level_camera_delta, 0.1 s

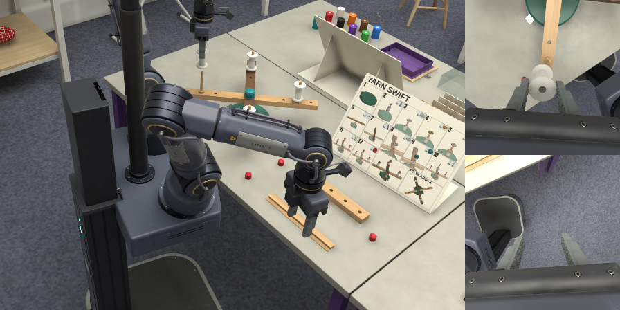R 221 946 856, 0 100 0, 43 0 -90, 58. L -36 991 1664, 0 100 0, -6 0 -100, 41. Base. Camera 1260, 5 66 75, 100 -7 0

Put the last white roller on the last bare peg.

R500500500500500500500 L501504486499500500493 B500500500
